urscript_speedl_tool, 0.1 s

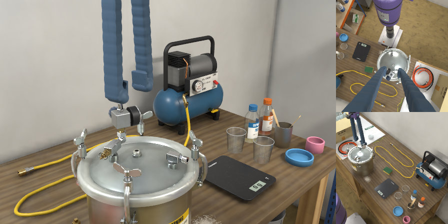R -79 229 693, 0 100 0, -54 0 -84, 58. Camera 642, 0 39 92, 100 0 0

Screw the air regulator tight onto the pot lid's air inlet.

speedl(in_tool([-0.041, -0.002, 0.024, 0.00, 0.00, 0.00]), a=5)
rq_move(178)
